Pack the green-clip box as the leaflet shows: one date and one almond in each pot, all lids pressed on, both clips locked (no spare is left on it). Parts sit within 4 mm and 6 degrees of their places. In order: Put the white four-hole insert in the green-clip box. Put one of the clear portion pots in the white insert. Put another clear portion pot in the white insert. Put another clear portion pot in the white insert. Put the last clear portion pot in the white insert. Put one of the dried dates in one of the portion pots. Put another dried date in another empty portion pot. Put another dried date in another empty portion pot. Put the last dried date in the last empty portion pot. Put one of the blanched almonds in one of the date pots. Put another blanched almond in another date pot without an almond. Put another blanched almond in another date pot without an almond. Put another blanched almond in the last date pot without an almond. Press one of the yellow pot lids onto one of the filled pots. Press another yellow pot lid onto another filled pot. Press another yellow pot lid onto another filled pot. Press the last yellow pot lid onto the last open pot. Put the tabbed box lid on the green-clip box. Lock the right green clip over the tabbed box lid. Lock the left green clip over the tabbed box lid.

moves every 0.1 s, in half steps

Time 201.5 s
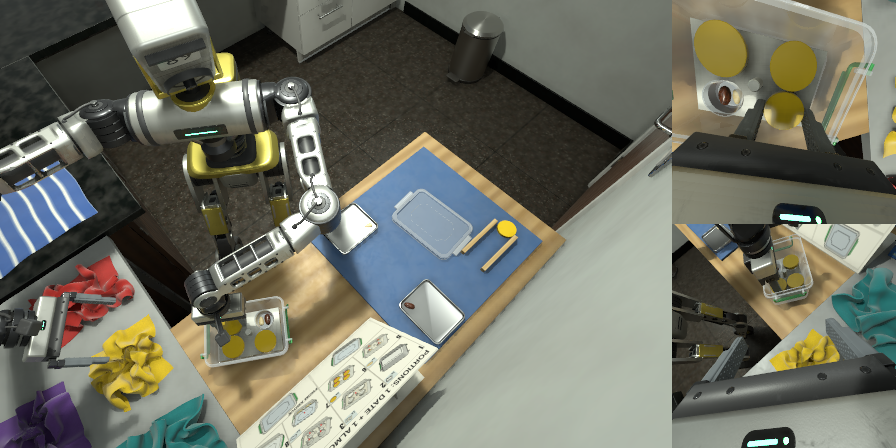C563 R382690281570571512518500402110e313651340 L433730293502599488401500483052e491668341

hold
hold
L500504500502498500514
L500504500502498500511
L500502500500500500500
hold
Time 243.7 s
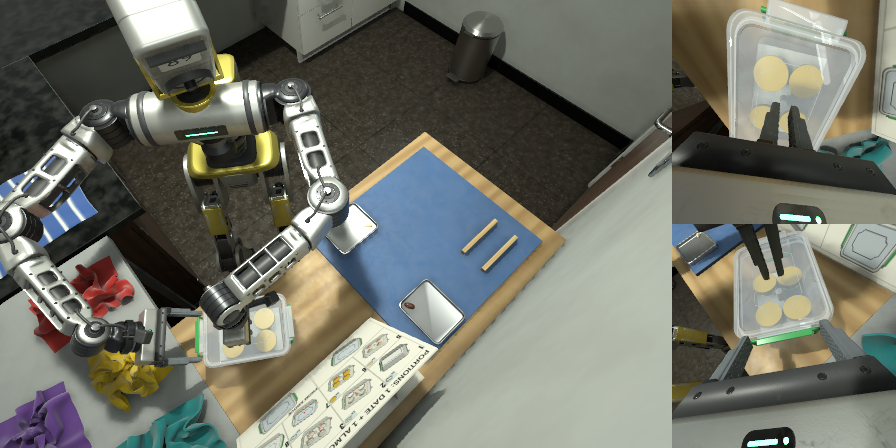C563 R419718283576564513517500401095e330665328 L447718289500600500517500401014e495662342

hold
R502502500500500500496
R504500499
R506500499
R508498500e506492497
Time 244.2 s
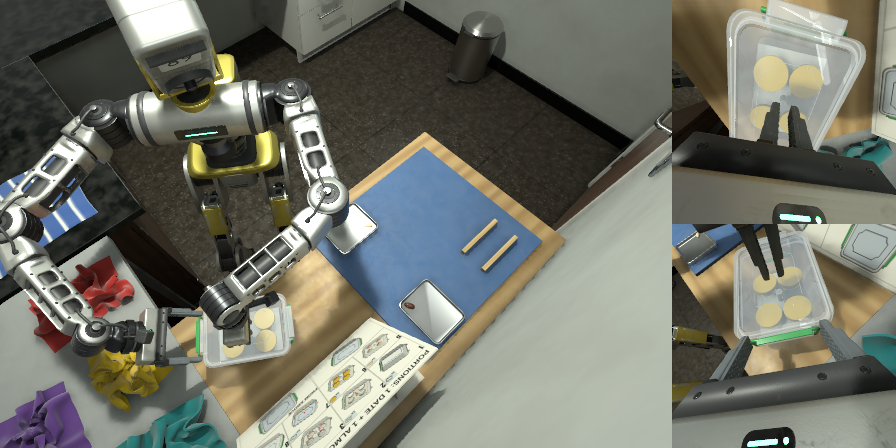C563 R419718284575564513517500401095e330665328 L447718289500600500517500401014e495662342

R508498500
R510498500
hold
R508498500
hold
R508498500502500498505
hold
hold
R508500500500500498516
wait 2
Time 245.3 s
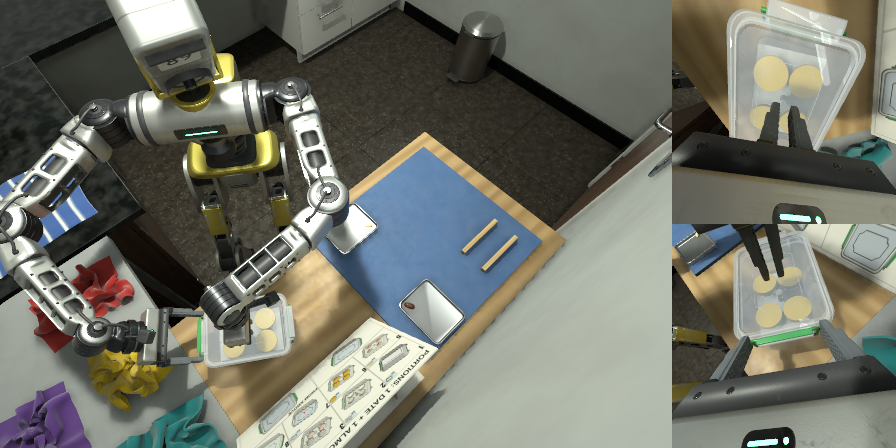C563 R420718284575565513517500401094e331664327 L447718289500600500517500401014e495661342

hold
R506500501
hold
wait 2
R500490500 L498496500
R498478500 L498480500500500502540
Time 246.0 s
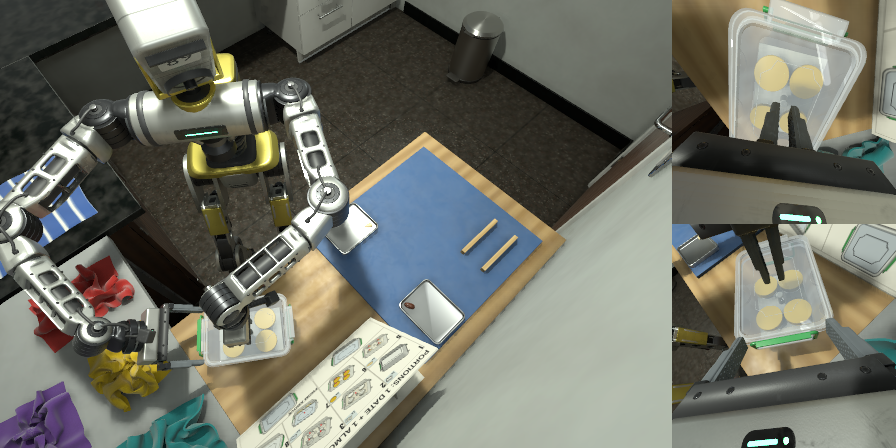C563 R421716284576564513517500402110e331664327 L447717289500600500517500401015e495661342

R498464498 L506460501500500502540
R498456498500502502500 L521452504499500506540
R506462501498500511500 L536464505497500517540
R515474503496500521460 L548482507495500527540
R525484505495500527460 L557496509494500534516
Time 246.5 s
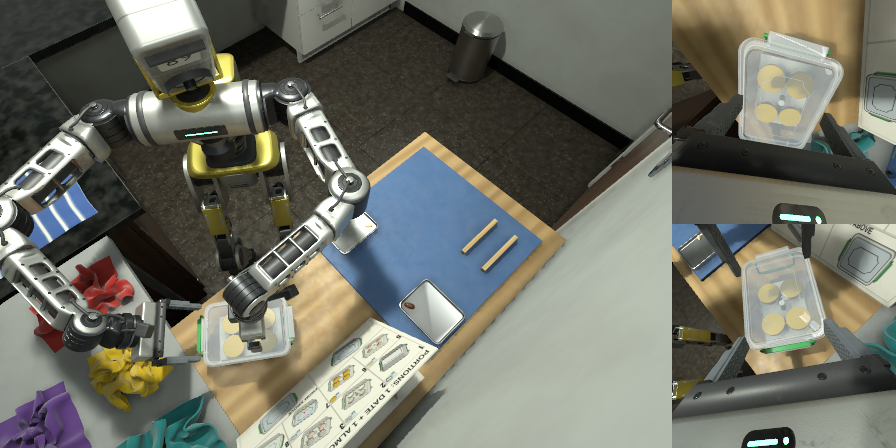C563 R422708284569572511517499401089e332656327 L455709290485599498517500401110e505659347

R529492504495500527460 L559498511494500534500
R534498506495500527460 L559502511494500534500
R536504505495500527460 L557506509494502534500
R540506506495500527479 L551510508494502534500
R542506508495500527500e576462493 L544510508494500534500
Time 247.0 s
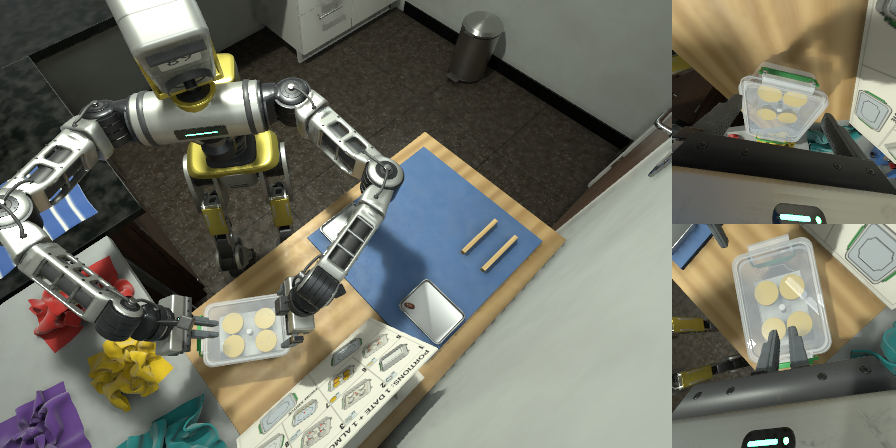C563 R432708286549587508517500401014e347646323 L469710293456589493516500401110e524667360

R538506507495500527500 L542512506494500534500e537526544
R532510506497500525500 L544512506494500534500
R523518504497500517500 L542512506494500534500
R519524502498500509500 L540514506496500533500
R511526502 L529516504496500529500
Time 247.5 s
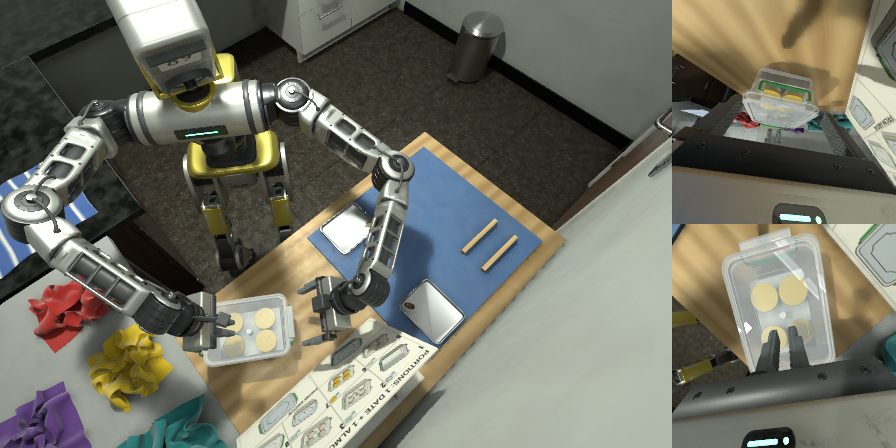C563 R439712287534594506517500401014e362642323 L480713294431571489516500401110e532675371

R504524501 L517522503495498525500
R500520500 L496532499497500515500
R500516500 L479540496
R500514500 L471538496
R500512500 L475530497
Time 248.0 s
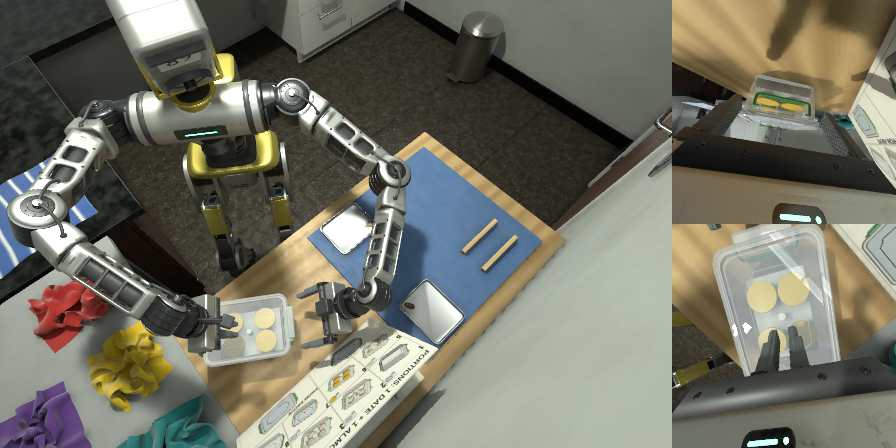C563 R439717287534594506517500401014e363644322 L477722294425564488516500401110e531681372

R500512500 L481520498
R500512500 L487514498
R500512500
hold
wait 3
L502502498
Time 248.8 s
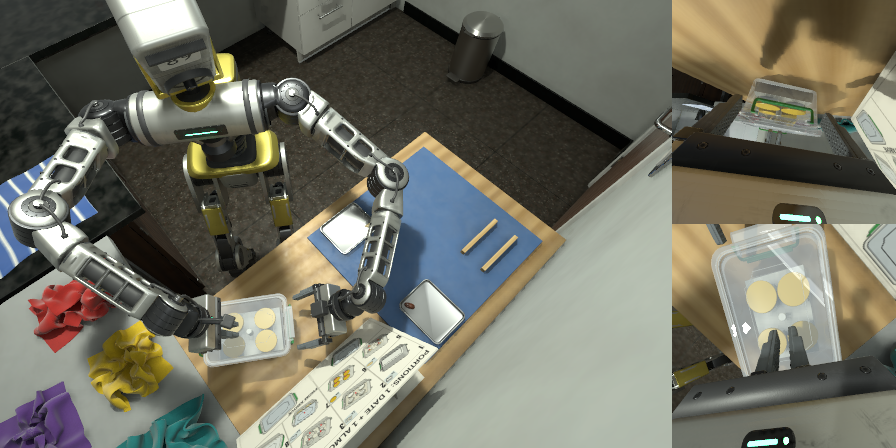C563 R439717287534594505517499401014e363645322 L475724294425565487516499401110e530682371

hold
hold
hold
L493506497
L485514495
L481518496
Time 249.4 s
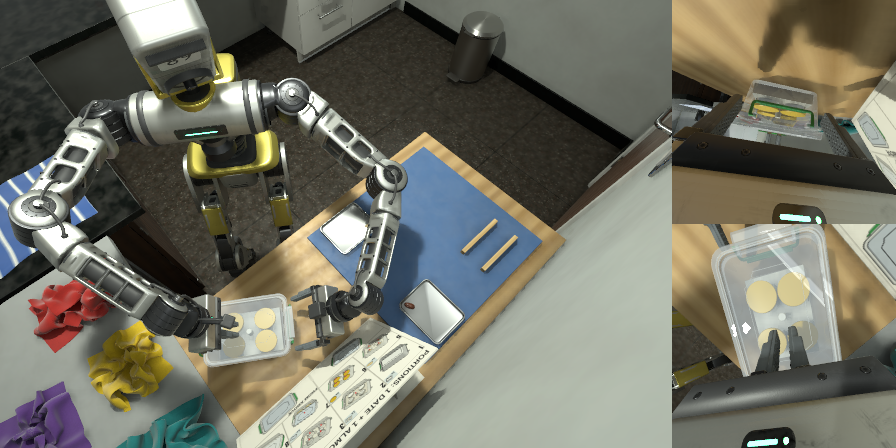C563 R439717287534594505517499401014e363645322 L473726293425565487516499401110e529683371

L481516496
L485512497
L489510496
hold
hold
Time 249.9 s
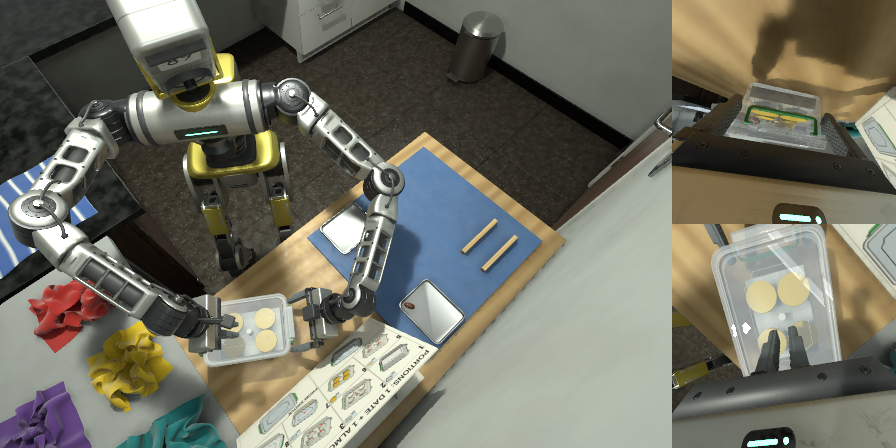C563 R439717287534594505517499401014e363645322 L470728293425565487516499401110e527685369

hold
L500500498500500502497
hold
L500502500500500500497
hold
L502500500500500500497
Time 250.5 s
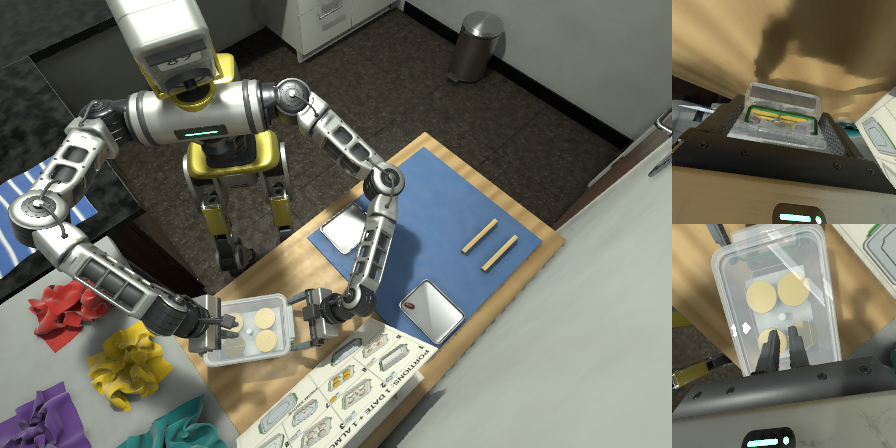C563 R439717287534594505517499401014e363645322 L470728293424564487516499401104e527685369

hold
L500500498500500500497
L500502498
L500502498500500500497
hold
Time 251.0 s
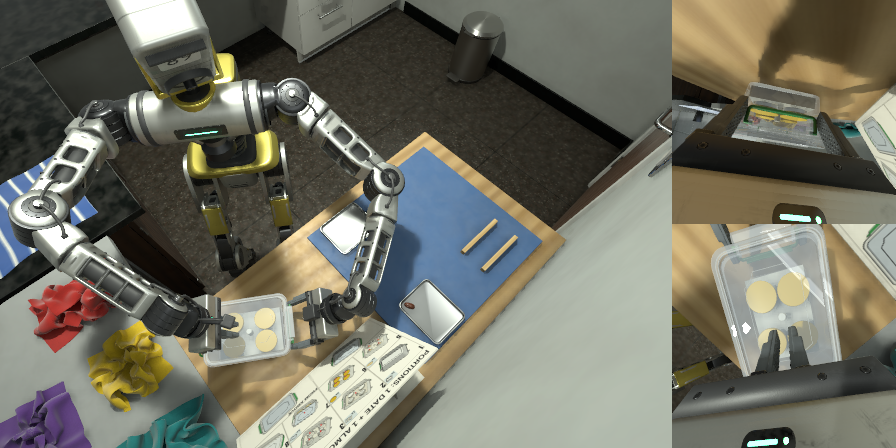C563 R439717287534594505517499401014e363645322 L470728293424564487516499401096e527685369

L500502500502500500497
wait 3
L504502501
L506502501
L511502502
L515502503
L519500502
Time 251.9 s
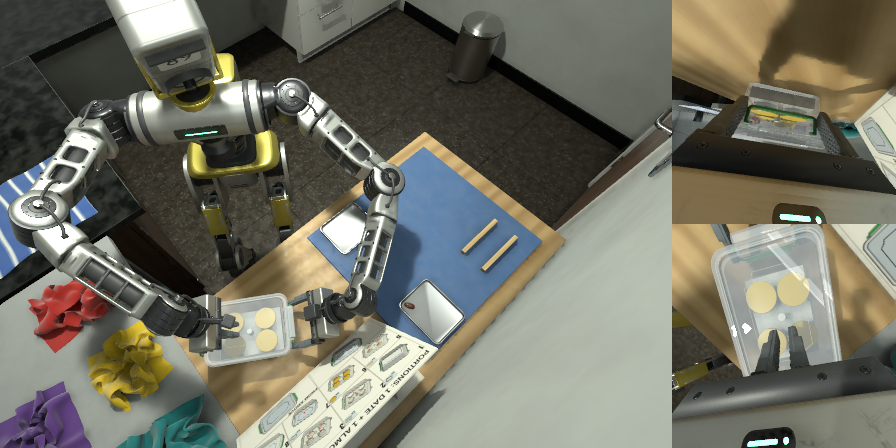C563 R440717287535594505517499401014e363645322 L471728293424564487516500401095e528685370

L519498502
L518494500
L518490500
L516488499
L512486500
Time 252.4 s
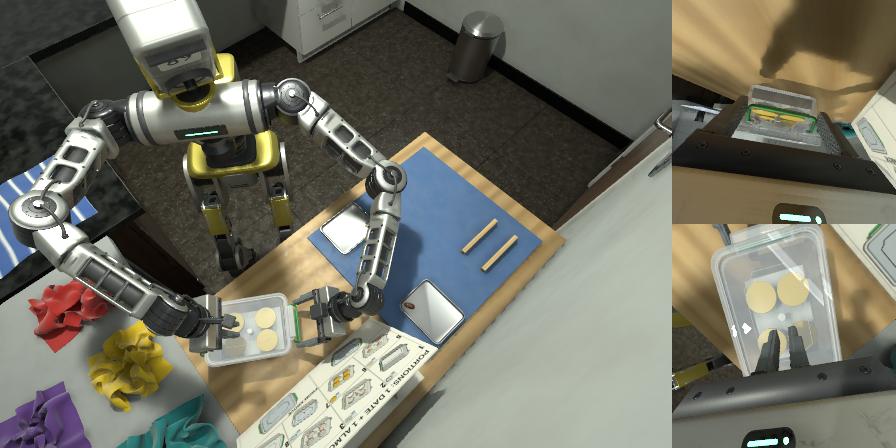C563 R440717287535594505517499401014e363645322 L475727294425565488516500401095e529684371

L508486498
L506486499
L504486499
L502488500
L502490500
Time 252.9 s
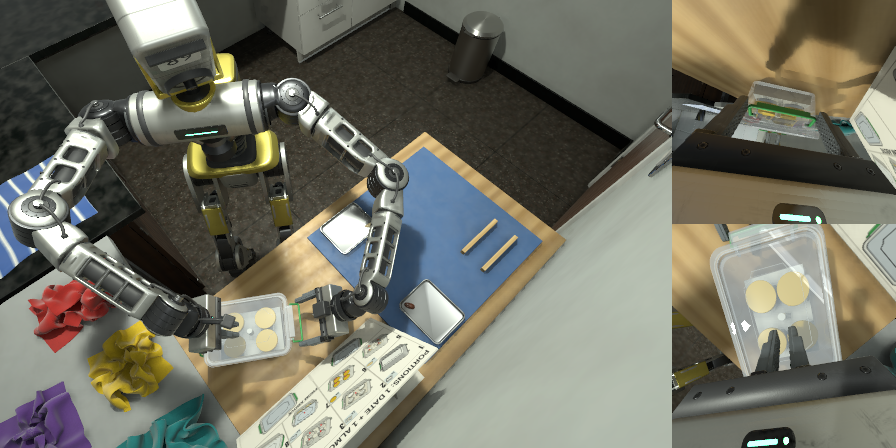C563 R440717287535594505517499401014e363645322 L476724294425565488516500401095e530682371

hold
L500498498498500502500
hold
hold
hold
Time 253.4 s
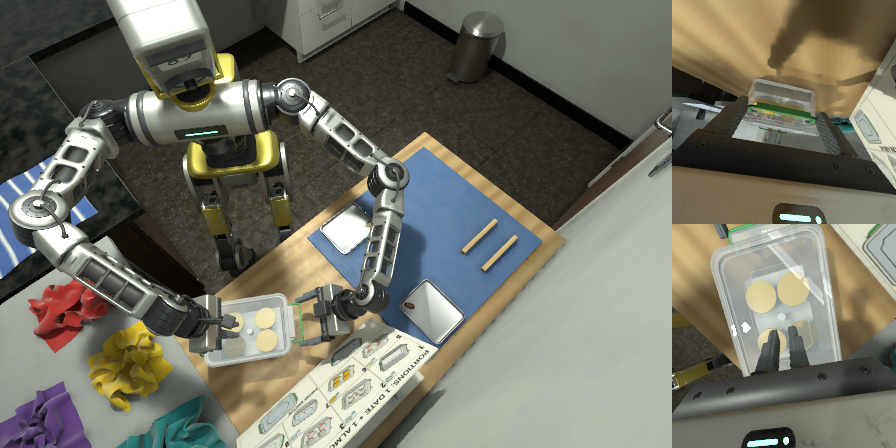C563 R440717287535594505517499401014e363645322 L477724294424564488516500401095e530682371

hold
hold
L498496500
L498490500
L496486499
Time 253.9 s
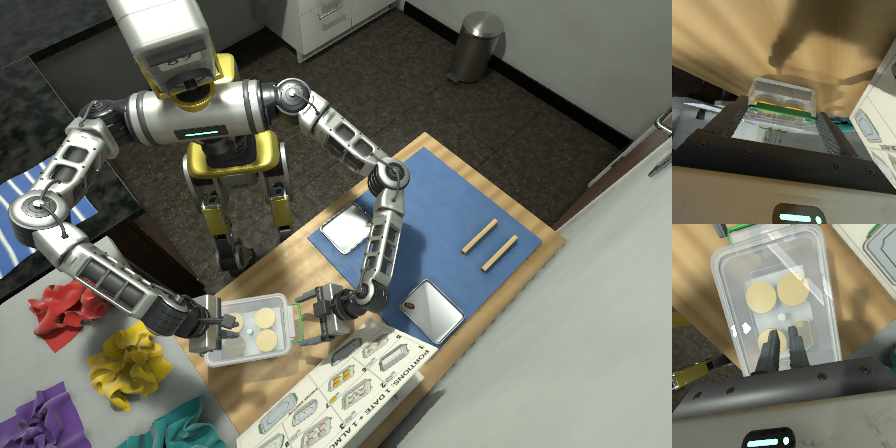C563 R440717287535594505517499401014e363645322 L477723294424564488516500401095e530682372

L496488499
L493490497
L491490498
L489492498
L489494498
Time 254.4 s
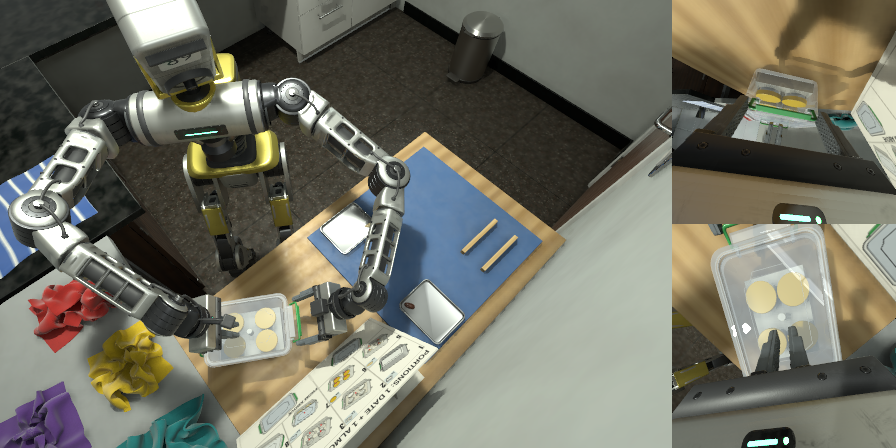C563 R440717287535594505517499401014e363645322 L475719294424564487516500401095e530681371

L491496498
L491496498
L489498498
L489498498
L493500497
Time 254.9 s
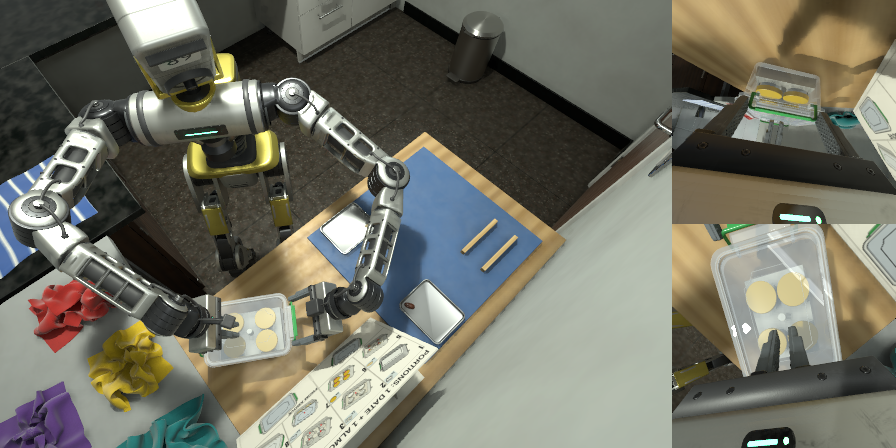C563 R440717287535594505517499401014e363645322 L473718293424564487516500401095e530680370

L498502498
hold
hold
L500502498500500500496
L498500498
L496500499
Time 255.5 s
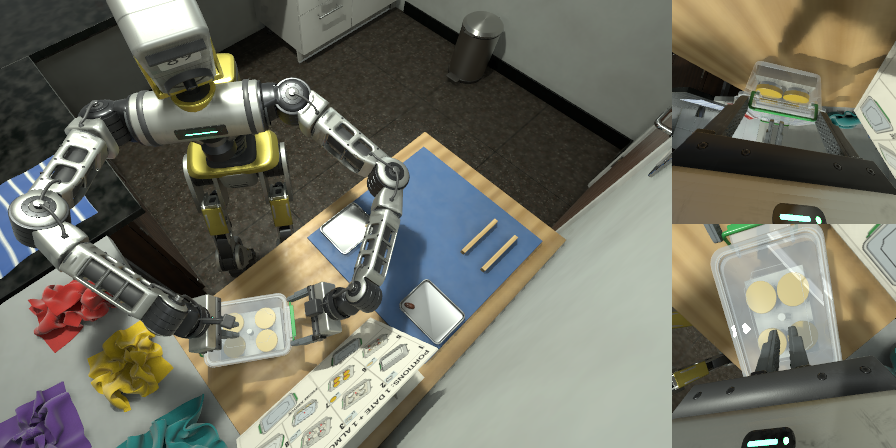C563 R440717287535594505517499401014e363645322 L472718293424564487516500401095e530680370

L494500499
L491498498
L491498498
hold
hold
L496498499
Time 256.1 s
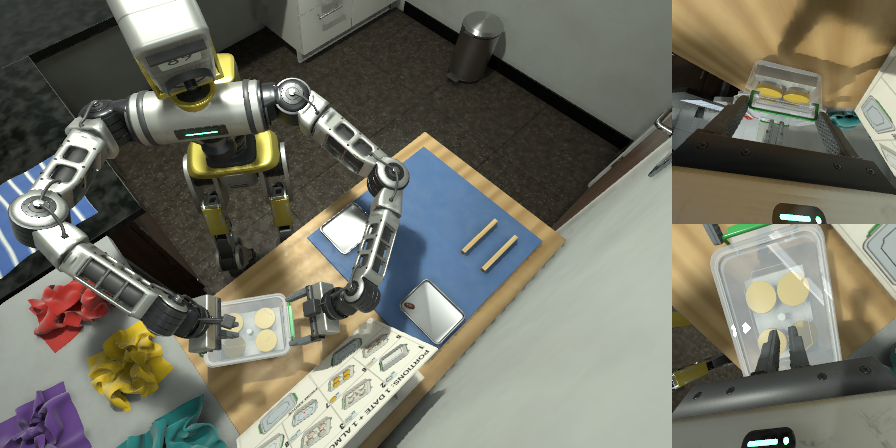C563 R439717287534594505517499401014e363645322 L471718293425564487516500401095e529680370

L498500498500500500516
hold
hold
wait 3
R498496500 L508488500
R496480501 L517472503
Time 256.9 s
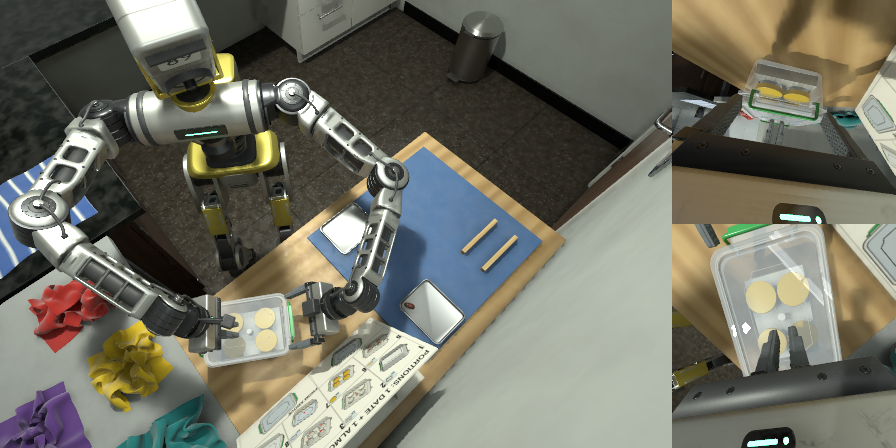C563 R439717287534594506517500401014e363645322 L471717293425564487516500401110e530680370

R490458502 L522456508
R481448506500500500540 L522450518
R467452507500500500540 L518448529
R455460509500500500540 L516454540
R445470511500500500540 L517464548
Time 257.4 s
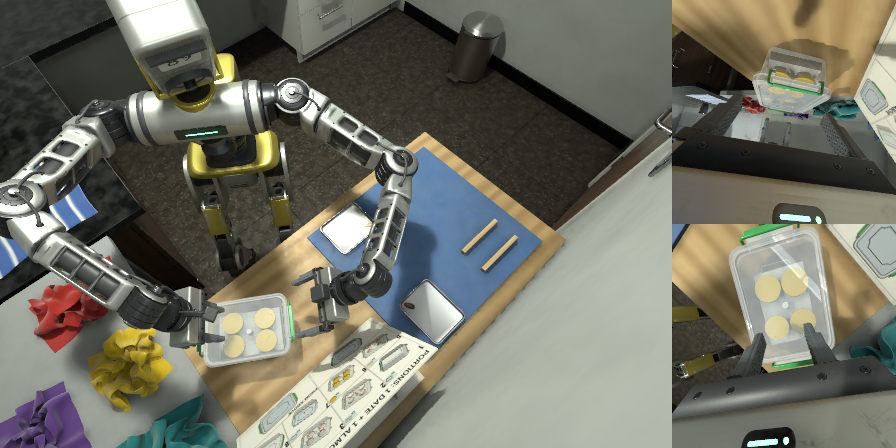C563 R433706288534594505517499401062e355638324 L477705299425565487516499401110e535675376

R441476512500500500540 L521472553
R439480512502500502517e446480517 L521476557
R439480512 L522478559
R441480512500500500500 L521480557
R441482512 L521484553
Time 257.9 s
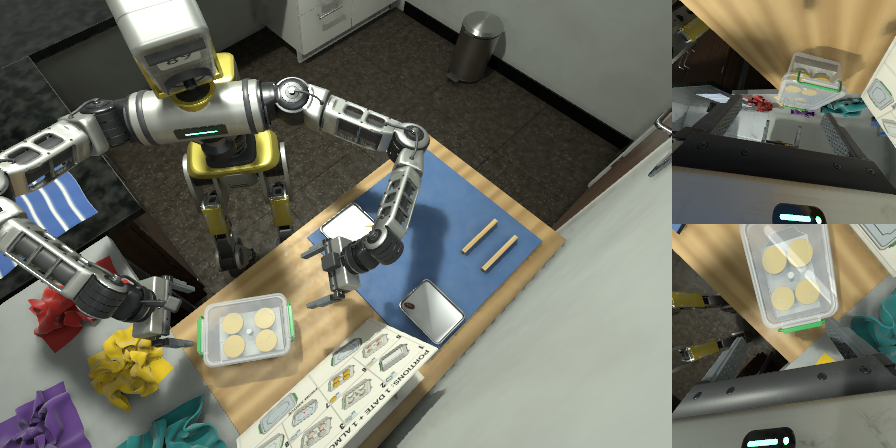C563 R417700291534594506517500401110e340633329 L482698314425565487516499401110e542671390

R441482512 L517486546
R445482511 L516488540
R453484509 L512490530
R461488508 L509494523
R471492508 L503496514
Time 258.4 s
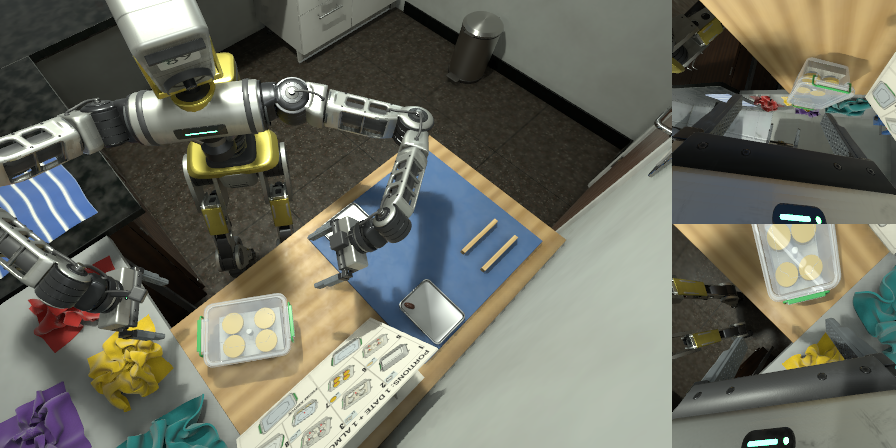C563 R403695294534594505517499401110e328633335 L486695323425565487516499401110e545668400

R478494504 L501498504
R488496502
hold
hold
hold
